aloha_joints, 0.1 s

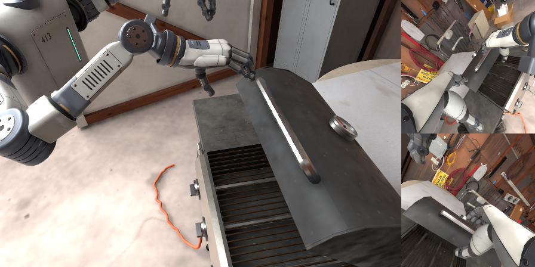R joints 83 35 -63 97 -126 59 -146, 580 -34 446, 37 21 -90, 80 42 43, 76, tips 15 1 125, 21 93 126, 4 93 126, -12 93 122, -27 95 107. L joints 112 38 -67 104 -98 106 -118, 435 109 529, 0 0 -100, -100 0 0, 96, tips 15 12 123, 21 -106 124, 4 -106 125, -13 -107 122, -28 -104 102. Torso joints 761. Camera 701 -538 796, -26 66 -70, 95 31 -6
[1.957, 0.666, -1.174, 1.815, -1.716, 1.843, -2.053, 1.00, 0.015, 0.012, 0.123, 0.021, -0.106, 0.124, 0.004, -0.106, 0.125, -0.013, -0.107, 0.122, -0.028, -0.104, 0.102, 1.441, 0.617, -1.101, 1.685, -2.195, 1.027, -2.549, 0.80, 0.015, 0.001, 0.125, 0.021, 0.093, 0.126, 0.004, 0.093, 0.126, -0.012, 0.093, 0.122, -0.027, 0.095, 0.107, 0.761]

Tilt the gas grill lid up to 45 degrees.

[1.958, 0.666, -1.174, 1.813, -1.717, 1.844, -2.054, 1.00, 0.015, 0.012, 0.123, 0.021, -0.106, 0.124, 0.004, -0.106, 0.125, -0.013, -0.107, 0.122, -0.028, -0.104, 0.102, 1.436, 0.677, -1.086, 1.781, -2.177, 1.060, -2.518, 0.82, 0.015, 0.000, 0.125, 0.021, 0.094, 0.125, 0.004, 0.094, 0.126, -0.012, 0.095, 0.122, -0.027, 0.096, 0.107, 0.761]
